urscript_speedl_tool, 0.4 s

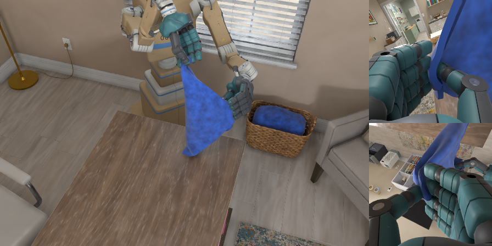R 16 840 1124, 39 75 -54, 37 41 83, 0, tips 0 -26 177, 43 0 182, 14 0 182, -14 0 182, -43 0 182. L 207 1071 1081, -37 1 -93, -87 35 35, 0, tips 0 18 181, 43 -7 184, 14 -7 184, -14 -7 184, -43 -7 184. Camera 2145, 0 73 68, 100 0 0

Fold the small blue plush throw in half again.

speedl(in_tool([0.021, 0.000, -0.011, 0.02, 0.00, -0.28]), a=5) # right
rq_move(255) # right
set_thumb([0.000, 0.000, 0.000]) # right
set_index([0.000, 0.000, 0.000]) # right
set_middle([0.000, 0.000, 0.000]) # right
set_ring([0.000, 0.000, 0.000]) # right
set_little([0.000, 0.000, 0.000]) # right
speedl(in_tool([0.012, -0.060, -0.011, 0.13, -0.04, 0.17]), a=5) # left
rq_move(255) # left
set_thumb([0.000, 0.000, 0.000]) # left
set_index([0.000, 0.000, 0.000]) # left
set_middle([0.000, 0.000, 0.000]) # left
set_ring([0.000, 0.000, 0.000]) # left
set_little([0.000, 0.000, 0.000]) # left
